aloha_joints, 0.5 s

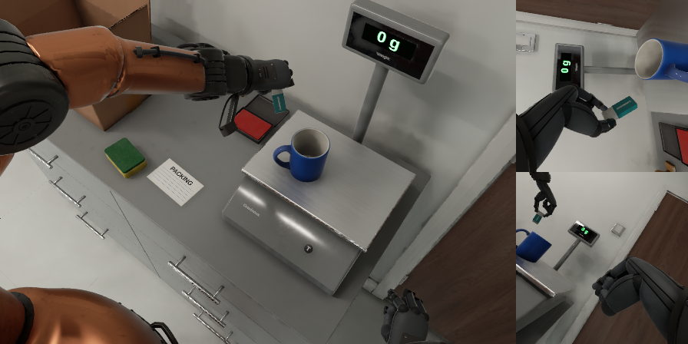R joints 27 49 -28 116 -63 -95 19, 472 -333 1035, 71 41 -58, 61 6 79, 0, tips 18 37 68, 15 40 105, 5 36 63, -8 33 56. L joints -44 53 -45 94 -39 -14 9, 656 44 1137, 51 30 -81, -70 69 -19, 8, tips 13 -25 104, 13 -54 105, 5 -38 53, -8 -36 47. Torso joints 230. Camera 174 -274 1705, 44 33 -83, 61 -79 1
[-0.771, 0.919, -0.789, 1.632, -0.681, -0.241, 0.159, 0.10, 0.013, -0.025, 0.104, 0.013, -0.054, 0.105, 0.005, -0.038, 0.053, -0.008, -0.036, 0.047, 0.465, 0.855, -0.493, 2.020, -1.104, -1.653, 0.333, 0.00, 0.018, 0.037, 0.068, 0.015, 0.040, 0.105, 0.005, 0.036, 0.063, -0.008, 0.033, 0.056, 0.230]

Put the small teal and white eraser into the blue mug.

[-0.932, 1.069, -0.882, 1.574, -0.746, -0.278, 0.059, 0.00, 0.014, -0.041, 0.099, 0.015, -0.040, 0.100, 0.005, -0.038, 0.053, -0.008, -0.036, 0.046, 0.466, 0.857, -0.493, 2.020, -1.104, -1.654, 0.332, 0.00, 0.018, 0.037, 0.068, 0.015, 0.040, 0.105, 0.005, 0.036, 0.063, -0.008, 0.033, 0.056, 0.230]
